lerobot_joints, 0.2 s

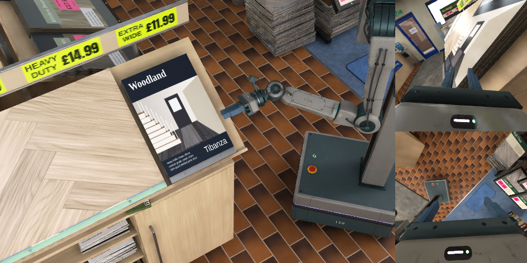R joints 27 108 110 116 -110 20, 353 -531 1421, 0 0 -100, 0 -100 0, 110. L joints -7 5 108 -53 -44 -150, 565 386 981, 79 57 -21, 43 -77 -48, 31. Torso joints 880. Camera 265 1579 2372, 21 -60 -77, -96 -27 -5
{"right_j1.pos": 27.3, "right_j2.pos": 108.1, "right_j3.pos": 110.3, "right_j4.pos": 116.3, "right_j5.pos": -109.6, "right_j6.pos": 20.4, "right_grip.pos": 100, "left_j1.pos": -6.8, "left_j2.pos": 5.3, "left_j3.pos": 108.4, "left_j4.pos": -53.4, "left_j5.pos": -43.9, "left_j6.pos": -150.2, "left_grip.pos": 28, "t1.pos": 879.6}

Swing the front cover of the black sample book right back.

{"right_j1.pos": 27.3, "right_j2.pos": 108.1, "right_j3.pos": 110.3, "right_j4.pos": 116.3, "right_j5.pos": -109.6, "right_j6.pos": 20.5, "right_grip.pos": 100, "left_j1.pos": -4.9, "left_j2.pos": 0.4, "left_j3.pos": 108.1, "left_j4.pos": -55.8, "left_j5.pos": -44.4, "left_j6.pos": -154.7, "left_grip.pos": 28, "t1.pos": 879.6}
